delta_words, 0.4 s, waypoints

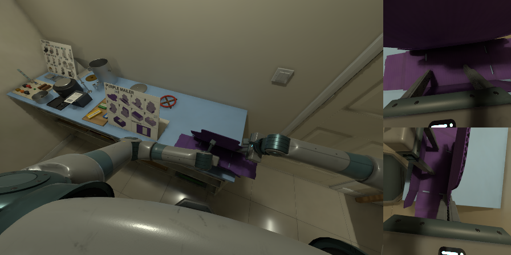R 264 651 322, -19 91 38, 35 -30 89, 2. L 100 746 332, 19 86 48, 93 0 -37, 104. Base. Head 12 54. Camera 765, 0 81 59, 100 0 0

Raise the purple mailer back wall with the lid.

R right 23 up 2 away 51 tipnear 11 cw 1 tipleft 4 close 2 L left 1 down 8 near 1 tipnear 1 B500500500 E499500
